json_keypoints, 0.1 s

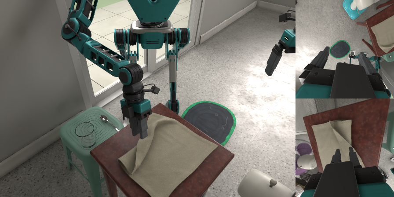R 575 -78 575, 38 10 -92, -63 -70 -34, 29. L 507 384 775, 0 0 -100, 0 -100 0, 94. Camera 1019 -74 1146, -73 4 -68, 5 100 0
{"right": {"points": [529.2, -90.2, 685.7, 590.2, -60.8, 583.7, 559.6, -94.9, 567.2]}, "left": {"points": [506.5, 384.4, 895.2, 506.6, 327.3, 775.3, 506.4, 441.3, 775.2]}}

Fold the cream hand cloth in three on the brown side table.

{"right": {"points": [489.9, -71.6, 691.1, 533.7, -44.8, 580.0, 503.4, -81.5, 569.8]}, "left": {"points": [506.4, 384.3, 895.1, 506.5, 327.3, 775.1, 506.4, 441.3, 775.2]}}
